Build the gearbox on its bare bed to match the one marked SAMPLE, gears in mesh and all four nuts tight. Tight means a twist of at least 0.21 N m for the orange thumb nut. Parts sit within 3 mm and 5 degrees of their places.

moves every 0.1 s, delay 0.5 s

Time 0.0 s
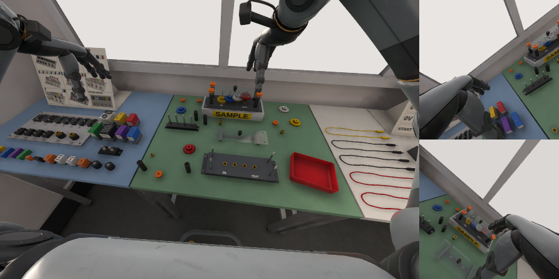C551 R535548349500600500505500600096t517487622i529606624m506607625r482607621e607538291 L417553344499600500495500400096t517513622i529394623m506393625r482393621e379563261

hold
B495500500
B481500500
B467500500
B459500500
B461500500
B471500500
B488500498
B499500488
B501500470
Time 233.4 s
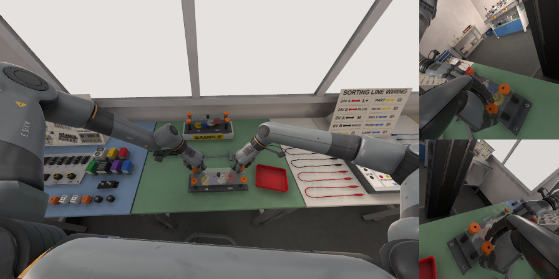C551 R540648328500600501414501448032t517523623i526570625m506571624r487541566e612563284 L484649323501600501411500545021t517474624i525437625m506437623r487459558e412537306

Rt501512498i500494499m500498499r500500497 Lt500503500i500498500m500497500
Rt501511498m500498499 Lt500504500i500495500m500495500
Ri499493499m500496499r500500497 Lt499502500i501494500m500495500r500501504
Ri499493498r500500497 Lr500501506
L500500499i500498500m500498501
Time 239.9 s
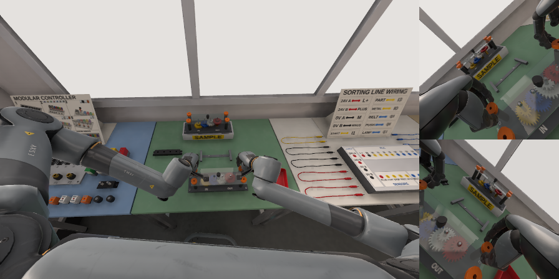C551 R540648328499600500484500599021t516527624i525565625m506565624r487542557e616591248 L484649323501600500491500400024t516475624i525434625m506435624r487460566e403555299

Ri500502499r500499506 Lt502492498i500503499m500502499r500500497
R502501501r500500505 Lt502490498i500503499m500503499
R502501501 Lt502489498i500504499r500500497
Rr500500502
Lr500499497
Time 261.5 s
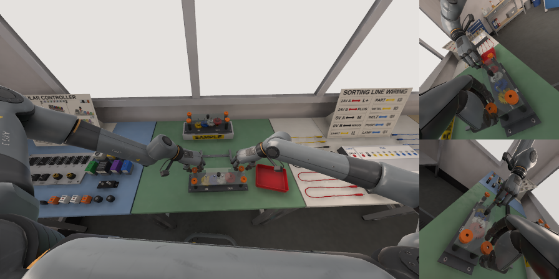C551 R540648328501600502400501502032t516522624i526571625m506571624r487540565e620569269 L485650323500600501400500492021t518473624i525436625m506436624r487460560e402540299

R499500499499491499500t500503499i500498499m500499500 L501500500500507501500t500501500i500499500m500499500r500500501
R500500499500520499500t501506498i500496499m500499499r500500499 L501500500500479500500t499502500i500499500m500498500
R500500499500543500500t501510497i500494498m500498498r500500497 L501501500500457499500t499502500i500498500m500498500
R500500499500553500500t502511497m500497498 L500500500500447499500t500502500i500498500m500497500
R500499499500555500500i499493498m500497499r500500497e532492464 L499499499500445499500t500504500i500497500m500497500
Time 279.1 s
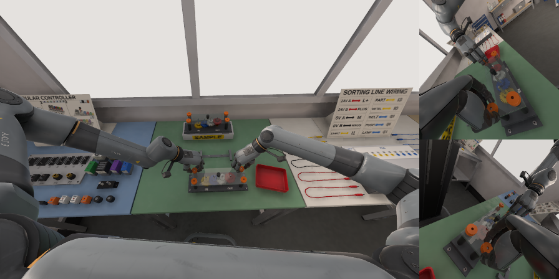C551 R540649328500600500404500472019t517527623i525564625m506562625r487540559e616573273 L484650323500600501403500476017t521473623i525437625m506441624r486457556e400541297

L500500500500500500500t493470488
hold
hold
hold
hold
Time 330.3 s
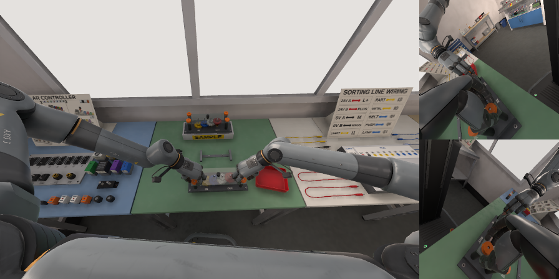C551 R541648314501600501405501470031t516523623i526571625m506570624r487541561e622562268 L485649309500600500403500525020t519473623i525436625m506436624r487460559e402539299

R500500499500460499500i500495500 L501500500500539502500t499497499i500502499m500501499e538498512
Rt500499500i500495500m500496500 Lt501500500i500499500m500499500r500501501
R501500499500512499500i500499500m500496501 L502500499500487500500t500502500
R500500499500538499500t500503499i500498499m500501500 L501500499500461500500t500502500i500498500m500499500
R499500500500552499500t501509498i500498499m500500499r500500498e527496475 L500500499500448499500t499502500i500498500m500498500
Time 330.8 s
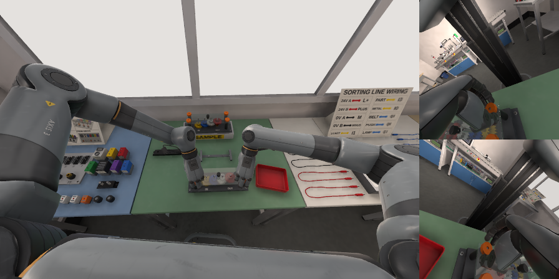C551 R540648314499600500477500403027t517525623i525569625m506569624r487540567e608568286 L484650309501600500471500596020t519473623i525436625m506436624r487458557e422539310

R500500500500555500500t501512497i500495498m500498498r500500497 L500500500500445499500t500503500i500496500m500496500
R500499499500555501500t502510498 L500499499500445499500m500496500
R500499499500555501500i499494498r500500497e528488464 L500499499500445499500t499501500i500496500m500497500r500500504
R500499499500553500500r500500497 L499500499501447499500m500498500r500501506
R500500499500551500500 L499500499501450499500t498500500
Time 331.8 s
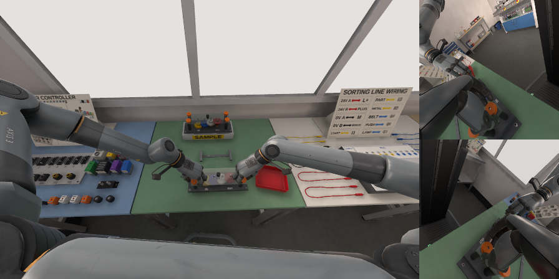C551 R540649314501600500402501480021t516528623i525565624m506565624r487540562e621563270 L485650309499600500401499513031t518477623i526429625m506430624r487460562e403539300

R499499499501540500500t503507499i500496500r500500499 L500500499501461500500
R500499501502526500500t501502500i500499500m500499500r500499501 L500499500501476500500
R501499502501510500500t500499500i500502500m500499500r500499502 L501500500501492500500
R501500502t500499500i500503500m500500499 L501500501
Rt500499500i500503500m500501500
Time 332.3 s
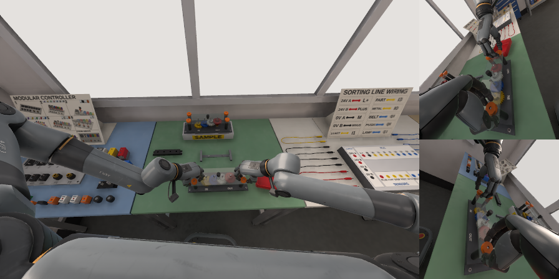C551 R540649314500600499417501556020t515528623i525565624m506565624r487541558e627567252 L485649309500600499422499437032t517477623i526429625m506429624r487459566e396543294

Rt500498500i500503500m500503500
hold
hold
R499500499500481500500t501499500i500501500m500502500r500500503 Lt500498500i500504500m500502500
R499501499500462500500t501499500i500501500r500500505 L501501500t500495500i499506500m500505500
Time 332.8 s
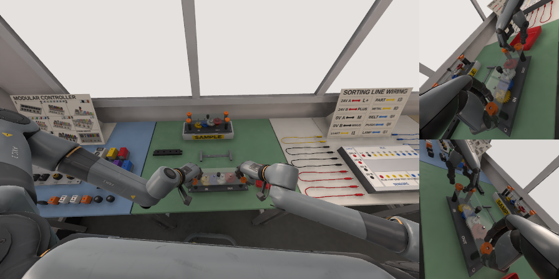C551 R540648314500600500439500579024t515526623i525567624m506566624r487540559e625578242 L485649309500600500444500417032t517477623i526429625m506429624r487459566e396550294

R501500501500459500500t501499500i500501500r500500505 L501501501i499506499
R502500502500462500500t501499500i500501500m500501500r500500504e499468536 Lt500496500i499506499m500505500
R501499501500462501500 Lt499501500i500501500m500505500
R500498500499460501500r500500502
R499498500499458500500 Lt499500500m500499500
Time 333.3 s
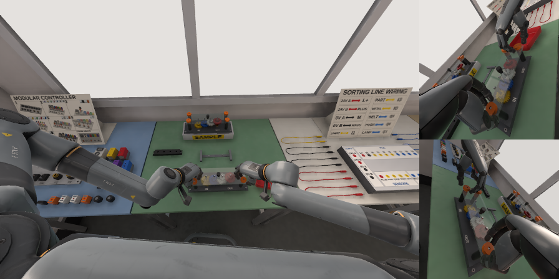C551 R540649314500600500424500565029t515524623i526569624m506569624r487540561e626575245 L485649309500600500444500417029t517476623i526431625m506430624r487459566e396550294

R498498500499456500500 Lt501488497i499506498m500504498r500500499
R499499500499455501500 Lt502478494i499511497m500509496r500500497
R499499500499454501500 Lt502477493i499512496m500511496
R499499500499463500500 Lr500500497
R499499500499481499500 Lt502478493i499513496r500500497
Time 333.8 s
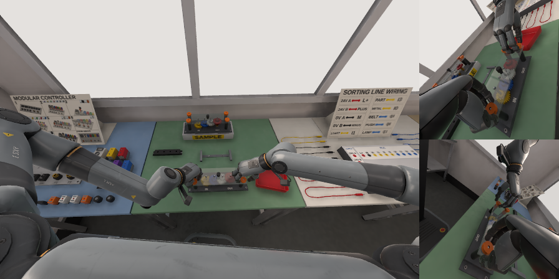C551 R541649314501600501400501497031t516523623i526571624m506571624r487540566e624560264 L485649309500600500444500417023t517475624i525434625m506436625r487459566e396550294

Lt503476492m500511495
R500500499500499500500 Lt503473490i499515495m500512494r500500497
Lt503471489i499516495m500513494
Lr500499497
Lt503470488
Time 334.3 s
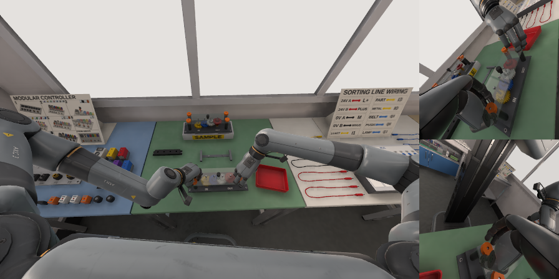C551 R540648314500600500428500430031t516523623i526571624m506571624r487540567e615566278 L485649309500600500444500417019t517472623i525436624m506437624r487459563e396550294

Lt504470488i499516494m500514494r500499498
R500500501 Lr500499498
L500499501i499517494
hold
hold
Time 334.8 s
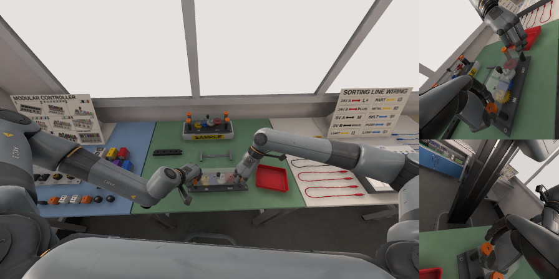C551 R540648314500600500430500429031t516523623i526571624m506571624r487540567e614566279 L485649309500600500444500417018t516472623i525436625m506437624r487459559e396550294

Rt500505500i500496500m500496500 L499500501500509500500
L499500501500519500500
L500499501500523500500e498484499
Rt500499500i500496500m500496500 L500500500500523500500
Ri500496500 L500500500500523500500
Ri500501500m500496500 L500500500499523500500t499470488m500511495
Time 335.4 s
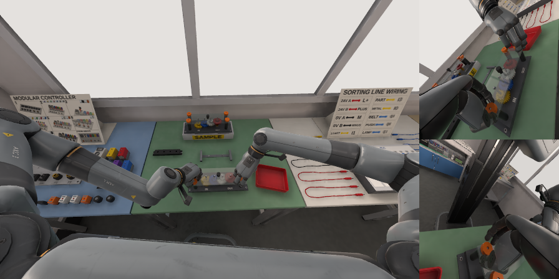C551 R540648314500600500430500429031t516523623i526571624m506571624r487540567e614566279 L485649309500600500443500418018t517472623i525436625m506438624r486458556e396550294

Rm500496500 L500500500499523501500
Rm500499500 L501500499500523501500
Rt501511498i499494499m500496499r500500499 L501500499500523500500t497470488
Rt502519495i499489498m500493497r500500497 L500500499500522500500
Rt502514496i499492498m500494497 L500500499500517500500
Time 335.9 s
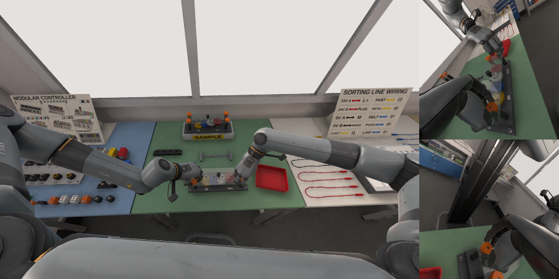C551 R540648314500600500430500429024t516525623i525566625m506565624r487540567e614566279 L485649309500600500414500448018t521471623i525435625m506439624r486458556e395544293

Rt502516496i499491498m500493497r500500497 L500500499499511500500
Rt502518495i499490497m500491496r500500497 L501500498499509500500
Rt502520494i499489497m500490496r500500497 L501500497500508500500t501471489i498520493
Rt503521494i499488497m500489496r500500497 L501500497500508500500
Rr500500497 L501500497499508501500
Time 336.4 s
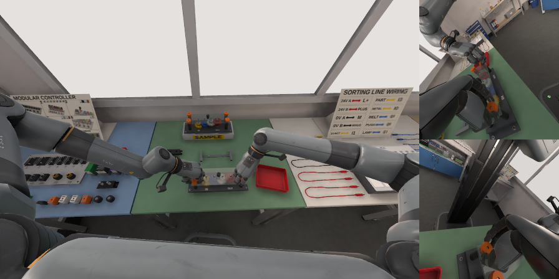C551 R540648314500600500430500429020t516528623i525565625m506563624r487540565e614566279 L485649309500600501401500486017t518471623i525434625m506440624r486458556e398540295

L500500497499509501500
Rt503521493i499488496r500501498 L500500497500509500500
Rt503523492i499487495m500489495r500501498 L500500496500508500500t503471488i498524491m500509496
Rt503526491i499485495m500487494 L500499495500508500500
Rt504527490i499484495r500501499 L500500495499508500500t506472489m500508497
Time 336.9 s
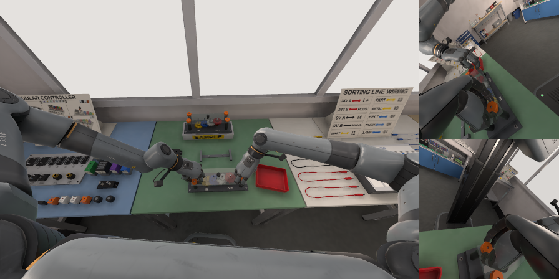C551 R540648314500600500430500429019t516528623i525565625m506563624r487540560e614566279 L485649309500600500400500501017t517471623i525434625m506441623r486458556e400539297

L500500495499509500500
R500500499t504530488i499483494m500486493r500502499 L500499495500514501500t507471489i498524491
L500500495500520501500
L499500494499523501500t510473489i498527490m500506497
Rt505529489 L498500493499523501500
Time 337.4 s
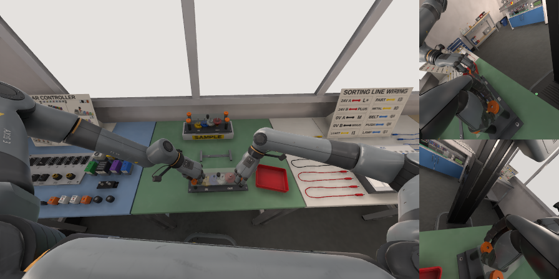C551 R540648314500600500430500429019t516529623i525565624m506563624r487541557e614566279 L485650310500600501401500516014t512468622i525434625m506443623r486458556e402538298

L498500493499523501500t510473489m500502499
L497500493499522501500
L497500493499514501500m500499501
L495501492t508474488i498523492m500504497
hold
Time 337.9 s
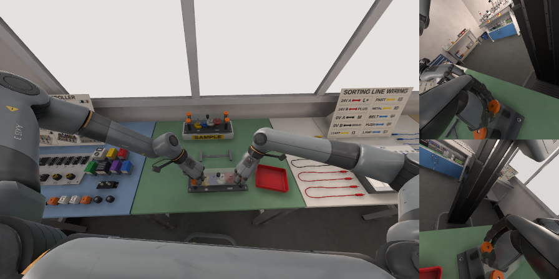C551 R540648314500600500430500429018t516529623i525565625m506563624r486543556e614566279 L485649310500600501413500549008t512466622i525433626m506449621r486458556e409538303

hold
L499499498500500500500
hold
L497500497t508475489i498524492m500505498
hold
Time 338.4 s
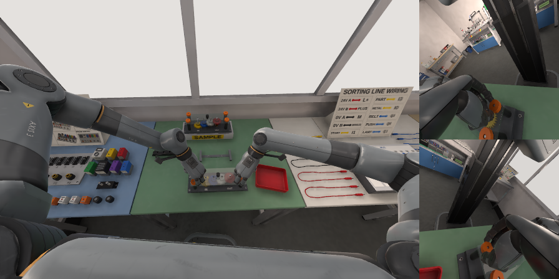C551 R540648314500600500430500429018t516529623i525565625m506563624r486543556e613566279 L485649310500600501424500566005t512463621i525434626m506450620r486458556e413538306

R500500499
L499500499500500500500i498526491
hold
Lt508477489
Lm500507497
hold
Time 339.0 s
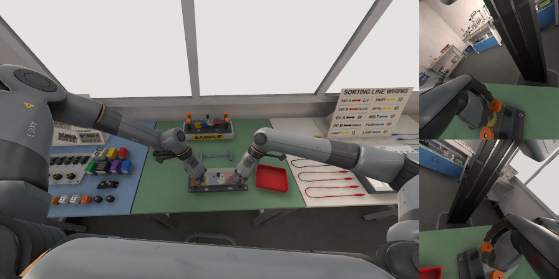C551 R540649314500600500430500429018t516529623i525565625m506563624r486543556e614566279 L486649311501600501424500565003t512461621i525434626m506451620r486458556e413538306

R500500499500501500500 Lt507481491i498520493m500507497r500499500
R500500499500508500500 L493502497499500501500t506488494i499517494m500502499r500500502
R500500499500517499500 L491503493499501501500t505505500i500504497m500490502r500501505
R500500499500521499500 L491504492499501501500t503520503i501493499m500483504r500502509
R500500500500523500500 Lt502523504i501492499m500483504
R500500499500523500500t509528489m500485494 Lt507525504i501492499m500487502r500501505
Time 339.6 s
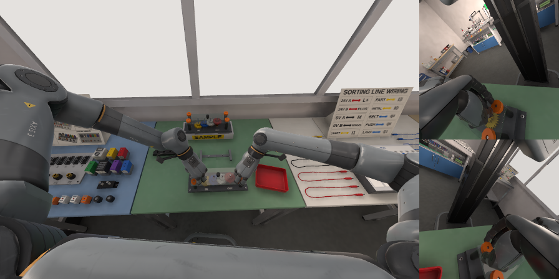C551 R540649314500600500430500429018t516529623i525565624m506563624r486543556e614566279 L487649311501600501424500566000t513457620i525437626m506449621r486458556e413538307

R499500500500523500500 L494505498499498501500t505523504i500496499r500501503
R499500500500523500500 L499504501499488500500t506513502i500499500
R500500499500523500500t510530488m500487494 L501501501500476500500t501499501i500501501
R500500499500523500500e508491487 L500499499500469500500t500494500m500501500
R500500499501523500500 L500499499500468499500t498495500i500501500m500502500
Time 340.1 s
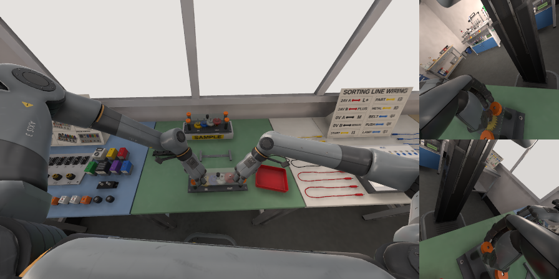C551 R540649314500600500412500452018t513530623i525565624m506563624r486543556e618565274 L485648309500600501426500567015t512464619i525432625m506434625r487459564e413537306

R500500499501523500500 L499500500500478499500t499494500i499506500m500505500
R500500499500523500500 L500500500t499495500i499506500m500506500
R500500499500518501500t512530488i499483494m500488495 Lt500495500i499506500m500506500
R500500499500512501500 L501500500501500500500t500495500i500501500m500506500
R500500499500510500500 Lt500495500m500506500
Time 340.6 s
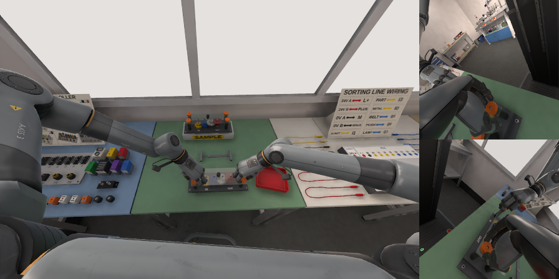C551 R540649314500600500400500496017t513529623i525564624m506561624r486543556e624561265 L485650309499600500407500536037t518481624i526429625m506428625r487460567e405538301

R500500499500509500500 Lt500495500m500506500
R500500499500509500500t514530488m500487494 Lt500497499i500504499m500502499
R500500500500508500500 Lt501486496i499511497m500508496r500499498
R500500500500508500500 Lt502477493i499515496m500512494r500500497
R500500501500509500500 Lt502478493i499513496m500511495
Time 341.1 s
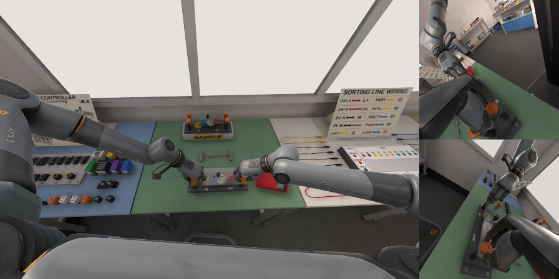C551 R540649314500600500403500525017t512529623i525564624m506562624r486543556e626561260 L485650309500600500403500523024t517476624i525434625m506435625r487460567e403538300

R500500501500509500500 Lt503478493i499514496m500511495r500500497
R500500501501508500500 Lr500500497
R500500501500508500500 Lr500500497
R500500501500509500500 Lr500500497
R500500501500509500500
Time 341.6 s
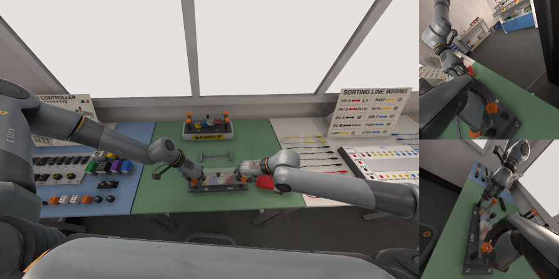C551 R540649314500600500408500539019t516528623i525564624m506563624r486543556e627563256 L485650309500600500403500523019t516473623i525435625m506438625r487460565e403538300

R500500500500497500500 L500500500r500500497
hold
hold
Lt504478493r500499499
hold
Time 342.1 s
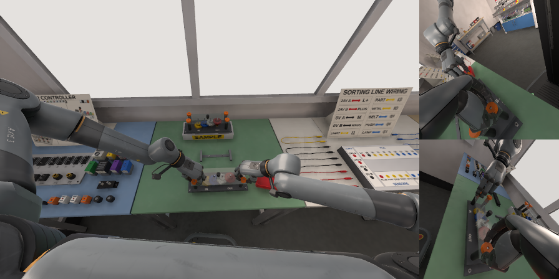C551 R540649314500600500414500551019t515528623i525564624m506563624r486543556e627566252 L485650309500600500403500523019t516472623i525435625m506439624r487460561e404538300

Rt506518495i499491497m500492497 L500500500500504500500
Rt501502500i500499500m500499500 L499499500500513500500r500499499
Rt500499500i500501500m500501500 L499499499500519500500
R500500500t500499500i500502500m500501500 L500500499500521500500t503477492i499515495r500499499
Rt501499500i500502500m500502500 L499499499500521501500t502474490i499517494m500511495r500499499
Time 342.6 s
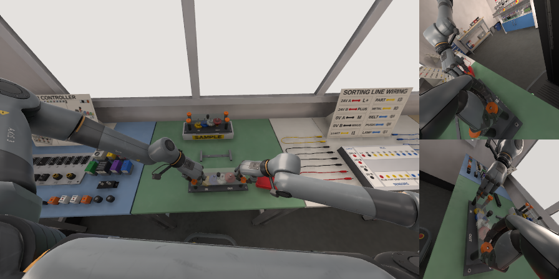C551 R540649314500600500412500548019t516528623i525564624m506563624r486543556e627565253 L485650309500600500403500523019t516472623i525436625m506439624r487459558e404538300

Rt501498500i500502500m500503500 L499499498500522501500t500471488i498519493m500512494
Rt501495500i501506500m500507500r500499503 L499499498500522501500t499470488i498520493
Rt501496500m500505500r500499505 L499499498500522500500
Rt501498500i500503500r500499505 L499499498500520500500
Rm500501500r500499505 L499499498500514501500
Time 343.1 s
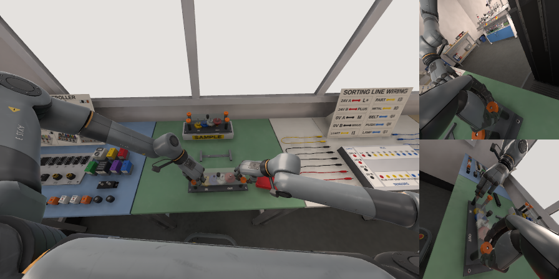C551 R540649314500600500413500549023t515526624i525566625m506564625r486543556e627565253 L485650309500600500413500549018t520472623i525434625m506440624r487458557e407538303

Rt500501500r500499505 L499499499500510501500t496471488
Rr500499504 L499500499500500500500
Rr500499503 Lt494471489
hold
hold
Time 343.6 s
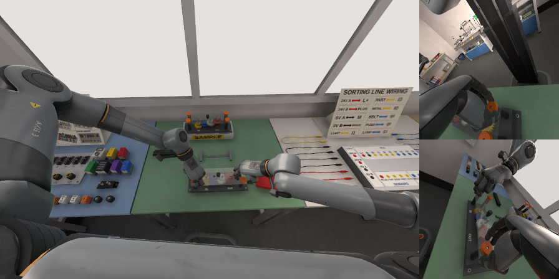C551 R540649314500600500413500549033t517522624i526572625m506571625r487542562e627565253 L484650309500600500437500578017t523471623i525435625m506441624r486457556e416538308

Lt494471488
Rm500501500 Lt497474491i499518494m500511496
R501495500500501500500 Lt497488497i499508498m500505498
R502489501500502500500 Lt500501500i500499500m500500499
R508481506500505500500 Lm500499500
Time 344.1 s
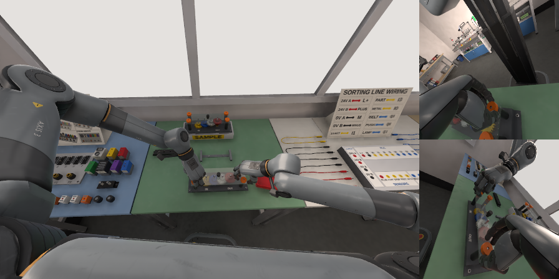C551 R540649314500600500413500549032t517522624i526571625m506571625r487540566e627566253 L485650309500600500437500577017t522471623i525435625m506441624r486457556e416539308

R515473511500510500500 Lt500501500i500498500m500498500
R521471514500514500500 Lt499502500i500498500m500498500
R523473516500516499500 L499499499t499503500i500497500m500496500
R524475517500517499500 L500494499t497506500i500495500m500490500r500502505
R525478517500517500500 L500488500t496504500i500497499m500489500r500501505
